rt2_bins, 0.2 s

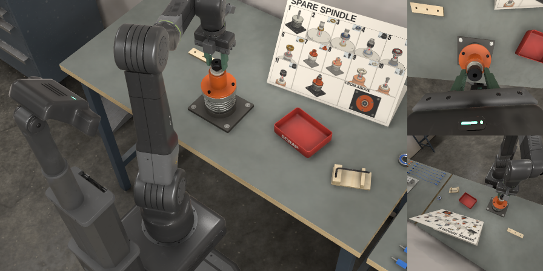R 464 127 207, -1 0 -100, 19 -98 0, 41. Base. Camera -405 -671 1349, 43 45 -78, 64 -77 -9

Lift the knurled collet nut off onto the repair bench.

0 128 128 129 128 128 68 160 128 128 128
